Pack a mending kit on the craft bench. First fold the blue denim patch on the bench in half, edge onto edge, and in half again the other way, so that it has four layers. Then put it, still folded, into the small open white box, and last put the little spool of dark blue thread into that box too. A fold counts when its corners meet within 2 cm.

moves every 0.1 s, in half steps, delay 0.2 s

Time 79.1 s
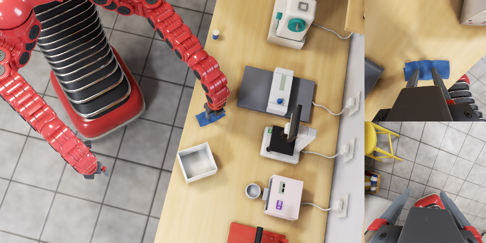C571 R421907331500600500400500500080e386831365 L541911396500600500412500452033e512833436

L498510503
L498510503
L499510502
hold
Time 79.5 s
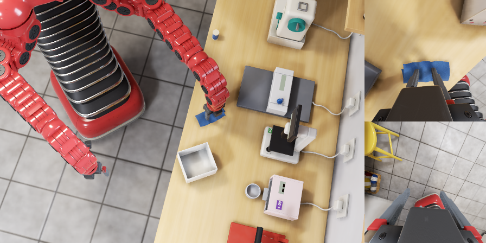C571 R421907331500600500400500500080e386831365 L540913396500600500412500452033e512834436

hold
hold
L499502502500502500500
L496502502500512500500
L493502503500524500500
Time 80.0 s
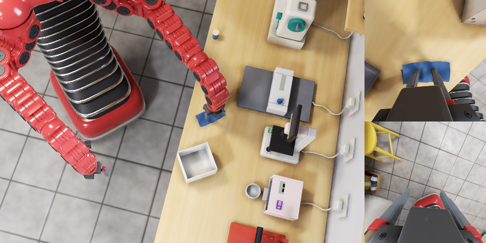C571 R421907331500600500400500500080e386831365 L540914396500600500412500452032e512835436

L491502503500536500500
L490502505500544500500
L490502505500562500500
L495502504500578500500
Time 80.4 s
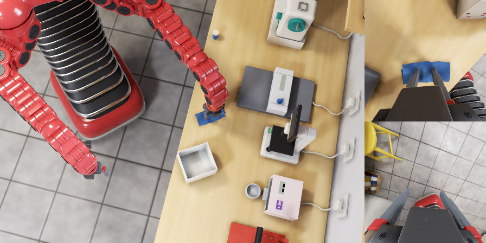C571 R421907331500600500400500500080e386831365 L540914396500600500407500462033e511835436

L496502502500592500500
L497502501500596500500
L497502501500598500500
L499502502500598500500
